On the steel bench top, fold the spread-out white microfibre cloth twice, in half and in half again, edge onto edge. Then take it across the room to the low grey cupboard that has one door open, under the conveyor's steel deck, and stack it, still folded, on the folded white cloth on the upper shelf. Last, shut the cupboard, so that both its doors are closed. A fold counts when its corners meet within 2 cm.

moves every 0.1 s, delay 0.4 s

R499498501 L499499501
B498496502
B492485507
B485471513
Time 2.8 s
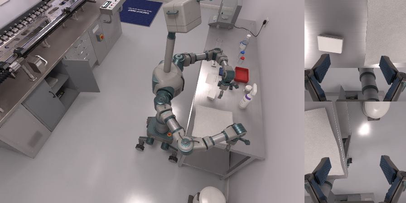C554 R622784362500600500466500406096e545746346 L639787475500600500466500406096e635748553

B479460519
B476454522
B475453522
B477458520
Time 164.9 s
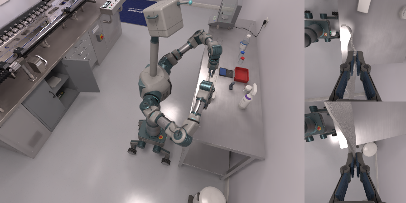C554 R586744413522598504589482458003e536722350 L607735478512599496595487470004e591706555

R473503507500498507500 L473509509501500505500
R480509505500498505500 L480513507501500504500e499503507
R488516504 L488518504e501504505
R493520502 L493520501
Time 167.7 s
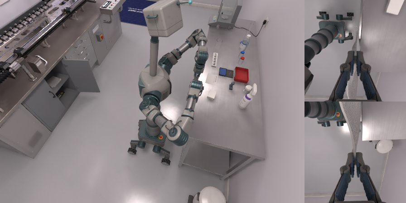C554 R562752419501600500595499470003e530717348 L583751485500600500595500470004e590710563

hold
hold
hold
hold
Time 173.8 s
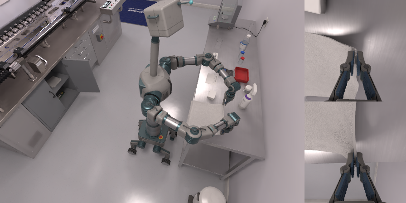C554 R633808396499600501595501470003e559750365 L654809464500600500596500471004e610743530

L501501499
hold
L498497501500500499500
L499498500
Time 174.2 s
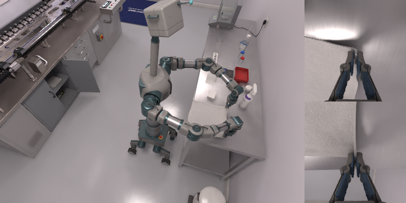C554 R641816393499600501595501470003e564755372 L662817462499600500596501471004e610749521

R499499500
hold
hold
R500499500 L501500500
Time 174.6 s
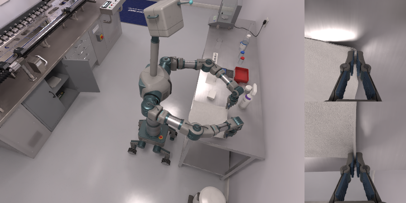C554 R642817393500600500595500470003e564755373 L663817462500600500596500470004e610749521

R504501500 L506502500
R507503500499500500500 L508504499
R509502499 L509504499500501500500
R508501499 L509503499500501499500
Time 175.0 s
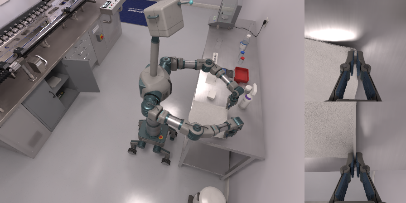C554 R642817393500600501595500470003e564755373 L663817461500600500596500471004e610749521

R506501499499500499500 L508501499500500498500
R506501499499500498500 L507501499500500497500
R506501499499500497500 L507501499499500497500
R504500500 L505500499
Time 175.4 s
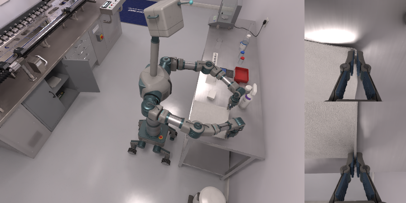C554 R645819393499600500595500470003e567757378 L667819461500600500595500470004e609752516

hold
R498498500
hold
hold
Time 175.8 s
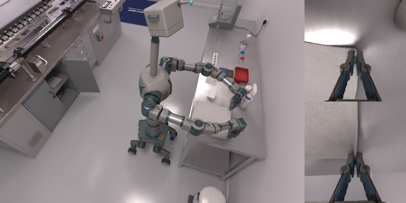C554 R649820392502600499595498470003e568758382 L671821460503600499595497470004e609754512

hold
hold
R497498501
L497498501
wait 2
L498498501
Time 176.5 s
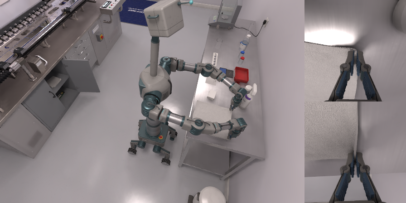C554 R650820392502600499595497470003e569758383 L672821460503600499595497470004e609754511

R497499500 L498498502
L498497503
R496499500501499500500 L498497503
L498497503
R497499499
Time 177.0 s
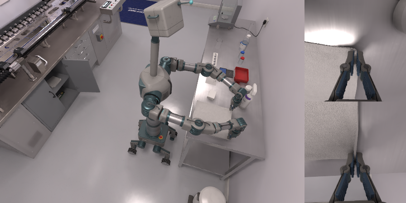C554 R650820392502600499595497470003e569758383 L672821460503600499595497470004e609754512

L499498502
hold
hold
hold
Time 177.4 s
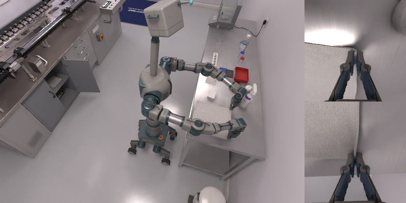C554 R650820392502600499596498470003e568758382 L672821461503600499595497470004e609753513

R488485504500500498500e494490484 L487486505
R478471508499500497500e485481468 L476474509500500499500
R472466510499500498500e485480472 L471468511500500498500
R471468511500500499500 L471469511499500498500
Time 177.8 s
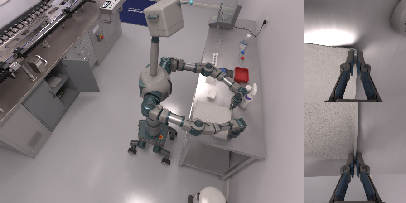C554 R650820392502600499596498471003e568758382 L672820461503600499595497470004e609753513

R473470510500500499500 L473471512499500498500
R473471510500500498500 L473471511499500498500
R472472510500500498500 L472472511500500498500e494482524
R472474510499500498500 L472473511500500498500e494483520
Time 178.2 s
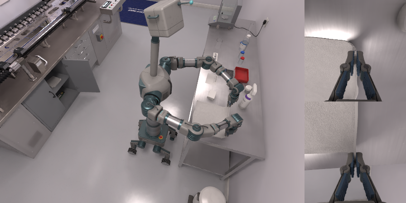C554 R642811394506600498595493470003e563751370 L664812464505600499595495470004e610746525

R472477510499500498500 L472477511499500498500e493486521
R473480510500500498500 L473481511499500498500
R474482511500500498500e489489491 L474483511
R476483510499500498500 L476484510500500499500
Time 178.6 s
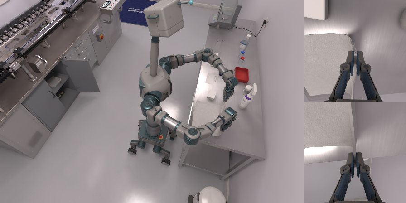C554 R629798399511599497595489470003e555744361 L651799469510599497595490470004e608737539

R484490506 L484489507500499499500
hold
R499499500 L499499500500500500500
hold
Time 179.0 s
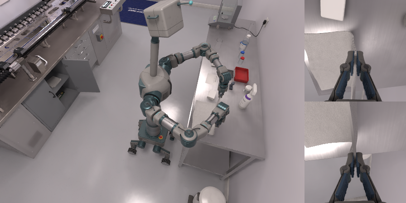C554 R619791403514599496594485470003e549739355 L641792473513599496594486470004e604732549

hold
hold
hold
hold
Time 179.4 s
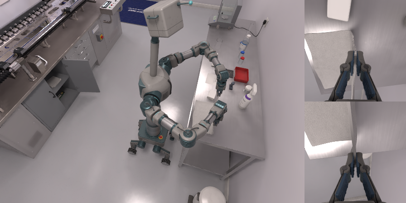C554 R615789405514599496594485470003e548737354 L637789475514599496594485470004e603730552

R499498500
hold
L499498500
hold
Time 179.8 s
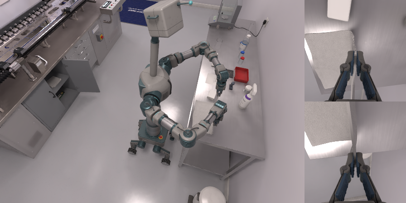C554 R615789405515599496594485470003e548737354 L637789475514599496594485470004e603730552

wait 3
R488502503499499498500 L485502504499499498500
R478506506499498496500 L471505508499498496500
R474508507499498495500 L465506510499498495500
R473509507499498495500 L465508510498498495500e494500515
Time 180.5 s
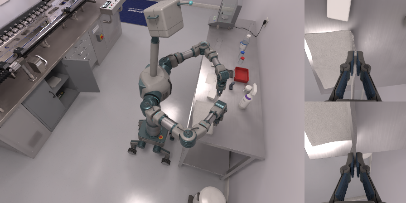C554 R615789405514599496594485470003e548737354 L637789475514599496594485470004e603730552

R473512507499498495500 L468513509498499495500
R473516508499499495500 L471516509499499495500
R474519507498499495500 L473519508499498496500
R475520506498499495500 L475520507499498495500
